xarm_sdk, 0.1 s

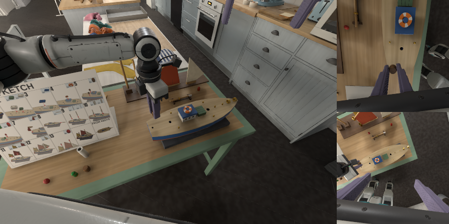R 501 -121 474, 0 0 -100, 0 -100 0, 128. L 469 119 157, -1 0 -100, -75 -66 1, 22. Base. Head 9 51. Camera 145 12 572, 62 10 -77, 16 -99 0
right.set_servo_cartesian([501.3, -120.9, 473.8, 180.0, -0.1, 0.0])
right.set_gripper_position(850)
left.set_servo_cartesian([468.6, 119.0, 157.4, 179.6, 0.0, -48.6])
left.set_gripper_position(144)
base.move(0.0, 0.0, 0.0)
head.move(9.4, 50.7)

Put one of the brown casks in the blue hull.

right.set_servo_cartesian([501.2, -120.8, 473.8, 180.0, 0.0, 0.0])
left.set_servo_cartesian([493.9, 88.7, 150.3, 180.0, -0.2, -55.8])
left.set_gripper_position(120)
